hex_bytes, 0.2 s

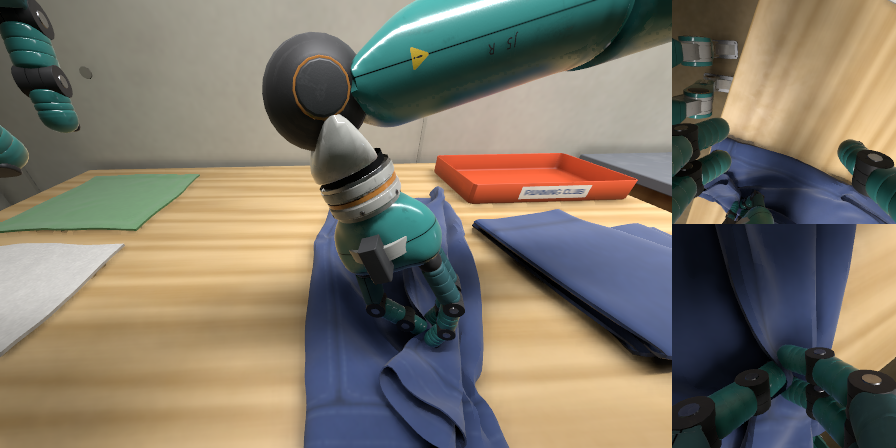R 92 225 165, 45 88 -13, 85 -47 -23, 0, tips 0 -6 146, 12 4 147, -12 4 147. L -163 22 135, 0 100 0, -39 0 92, 69, tips 0 44 146, 12 -43 147, -12 -42 146. Base. Head -20 32. Camera 264, 0 53 85, 100 0 0

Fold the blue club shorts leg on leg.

8058597678DE807804FF1800800800800800800800800800800800800800800800725800800800800800800800800800800800800800800
